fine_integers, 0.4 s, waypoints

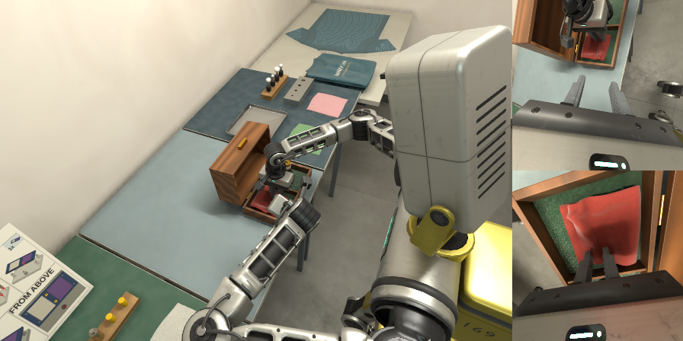R 471 -233 28, 0 0 -100, 100 2 -1, 19. L 370 -65 195, 43 -44 -79, -88 -2 -47, 44. Base. Camera 159 388 910, 36 -58 -73, -88 -47 -6
47123,-23322,2826,-21985,-22423,91,1935,36998,-6477,19499,-19807,21836,-10134,4420,0,0,0

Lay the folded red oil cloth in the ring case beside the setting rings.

46749,-23329,2616,-21930,-22355,277,2520,37009,-6487,19506,-19862,21880,-10111,4459,0,-1,0
